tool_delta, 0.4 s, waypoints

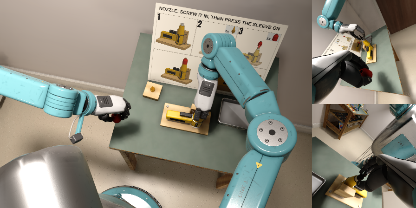R 146 814 297, 0 100 1, -32 1 -95, 22, tips 15 28 124, 24 65 124, 7 66 125. L -118 796 264, 0 100 0, -93 0 -37, 20, tips 15 -28 124, 23 -63 125, 7 -63 126. Base. Camera 975, 0 93 36, 100 0 0

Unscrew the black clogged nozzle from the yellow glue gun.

R501500500500500612502t500499500i500502501m500501500 L501500500500500499485t502480494i498510497m500507497 B500500500
